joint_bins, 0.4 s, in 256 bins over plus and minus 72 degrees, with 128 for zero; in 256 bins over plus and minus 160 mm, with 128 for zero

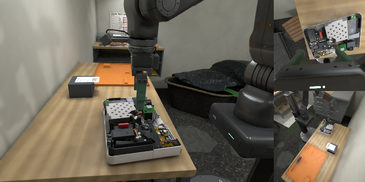R joints -21 31 86 0 63 21, 529 110 182, 0 0 -100, 0 -100 0, 110. Torso joints 490. Camera 566 523 379, -7 -91 -41, -100 6 5

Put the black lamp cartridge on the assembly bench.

131 138 124 128 122 115 162 128
